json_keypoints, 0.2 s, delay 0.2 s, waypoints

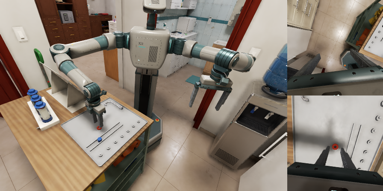R 596 -251 55, 0 0 -100, 50 87 0, 47. L 587 347 297, 0 0 -100, 0 -100 0, 128. Base. Camera 1141 53 727, -80 -4 -60, -11 99 8
{"right": {"points": [596.6, -250.6, 174.8, 579.6, -279.9, 55.0, 612.9, -222.1, 54.7]}, "left": {"points": [587.2, 346.7, 417.3, 587.0, 272.6, 297.3, 586.9, 420.6, 297.2]}, "base": [0.0, 0.0, 0.000]}

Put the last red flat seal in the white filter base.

{"right": {"points": [596.6, -250.2, 164.9, 580.0, -278.6, 44.8, 613.7, -221.1, 45.0]}, "left": {"points": [586.8, 345.6, 417.7, 586.7, 271.5, 297.7, 586.6, 419.5, 297.7]}, "base": [0.0, -0.2, 0.000]}
